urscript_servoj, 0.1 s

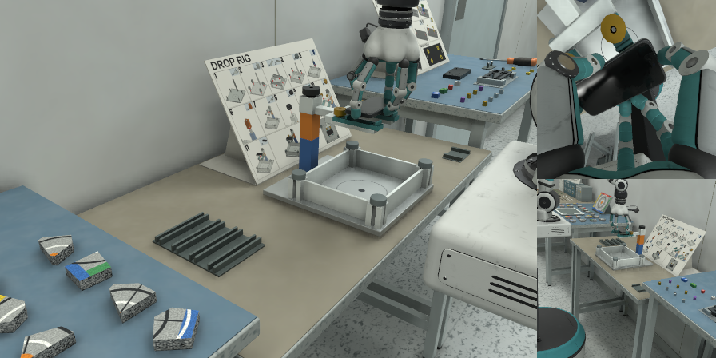R joints 31 4 124 1 50 145, 417 -210 210, 3 0 -100, -100 -6 -3, 43, tips 0 -55 147, 63 -17 147, 7 14 147, -12 13 148, -73 -23 147. Torso joints 626. Base. Camera 36 642 471, 56 -71 -42, -79 -62 0
servoj([0.5439, 0.0771, 2.1610, 0.0213, 0.8807, 2.5290])
rq_move(186)
set_thumb([0.000, -0.055, 0.147])
set_index([0.063, -0.017, 0.147])
set_middle([0.007, 0.014, 0.147])
set_ring([-0.012, 0.013, 0.148])
set_little([-0.073, -0.023, 0.147])
set_torso([0.626])
set_base([0.000, 0.000, 0.0000])

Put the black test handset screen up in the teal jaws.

servoj([0.5434, 0.0770, 2.1689, 0.0221, 0.8725, 2.5288])
rq_move(210)
set_thumb([0.000, -0.042, 0.146])
set_index([0.056, -0.015, 0.147])
set_middle([0.008, 0.003, 0.142])
set_ring([-0.013, 0.008, 0.146])
set_little([-0.071, -0.023, 0.147])
set_base([0.000, 0.000, 0.0003])
